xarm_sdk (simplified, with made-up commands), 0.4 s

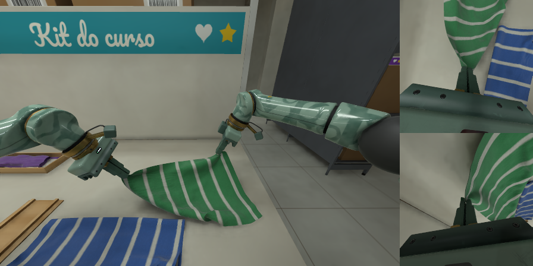R 692 -76 928, 13 38 -92, -98 19 -6, 2. L 562 233 928, 25 -42 -87, -96 0 -28, 2. Base. Head 0 26. Camera 246 0 1220, 90 0 -44, 0 -100 0
right.set_servo_cartesian([691.8, -75.8, 927.7, -176.3, 23.3, -99.2])
right.set_gripper_position(14)
left.set_servo_cartesian([562.5, 232.6, 928.4, -162.5, -24.0, -97.2])
left.set_gripper_position(14)
base.move(0.0, 0.0, 0.0)
head.move(0.0, 25.9)

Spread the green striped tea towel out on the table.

right.set_servo_cartesian([660.7, -106.6, 989.8, -174.0, 22.7, -95.2])
right.set_gripper_position(0)
left.set_servo_cartesian([575.5, 216.2, 991.5, -164.3, -24.2, -96.4])
left.set_gripper_position(2)
base.move(0.1, -0.2, 0.0)
head.move(0.0, 26.0)
